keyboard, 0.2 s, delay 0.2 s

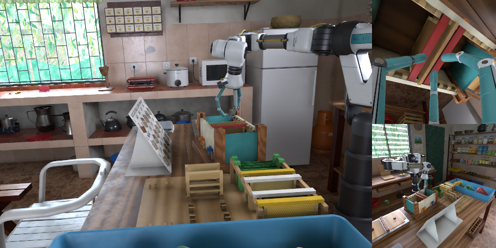R 181 294 1208, -6 96 29, -17 -29 94, 31, tips 0 -22 199, 19 11 200, -19 11 200. Base. Camera 496, -1 26 97, 100 4 0

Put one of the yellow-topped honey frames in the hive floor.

> d2 r11 s14 k1 z7 thumb 0 -4 0 index 3 2 0 middle -4 2 0
